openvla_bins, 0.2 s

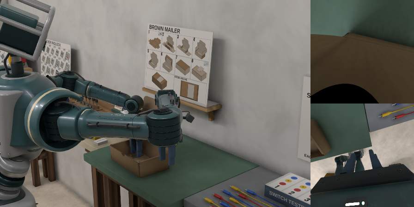R 39 185 1507, 2 95 30, 58 23 -78, 40. L -79 201 1864, 2 95 30, 57 23 -79, 35. Base. Camera 768, -2 -95 -30

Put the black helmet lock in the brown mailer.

128 128 128 128 128 128 92 127 97 120 128 128 128 81 128 128 128
